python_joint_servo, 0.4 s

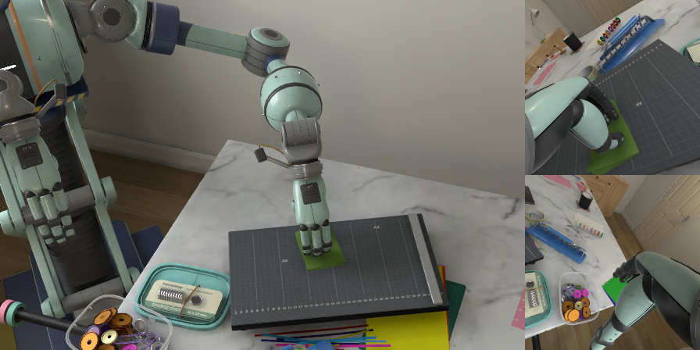R joints 109 20 -87 107 -108 92 -93, 514 10 1047, 0 0 -100, 100 0 0, 96, tips 15 -12 123, 21 106 124, 4 106 125, -13 107 122. L joints 34 65 -32 93 68 -57 3, 577 433 813, 2 0 -100, -97 24 -2, 21, tips 16 -29 123, 21 -66 125, 4 -65 125, -13 -66 121. Torso joints 320. Camera 1459 49 1891, -69 24 -68, 39 92 -8
right.servo_j([1.894, 0.347, -1.516, 1.873, -1.891, 1.607, -1.630])
right.gripper.move(0.096)
right.move_thumb(0.015, -0.012, 0.123)
right.move_index(0.021, 0.106, 0.124)
right.move_middle(0.004, 0.106, 0.125)
right.move_ring(-0.013, 0.107, 0.122)
left.servo_j([0.596, 1.131, -0.555, 1.629, 1.180, -1.000, 0.047])
left.gripper.move(0.021)
left.move_thumb(0.016, -0.029, 0.123)
left.move_index(0.021, -0.066, 0.125)
left.move_middle(0.004, -0.065, 0.125)
left.move_ring(-0.013, -0.066, 0.121)
torso.move(0.320)

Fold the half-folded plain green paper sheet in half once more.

right.servo_j([1.894, 0.346, -1.516, 1.871, -1.891, 1.607, -1.631])
left.servo_j([0.520, 1.209, -0.528, 1.652, 1.321, -0.950, -0.117])
left.gripper.move(0.000)
left.move_thumb(0.016, -0.044, 0.120)
left.move_index(0.021, -0.057, 0.123)
left.move_middle(0.004, -0.061, 0.124)
left.move_ring(-0.013, -0.061, 0.122)
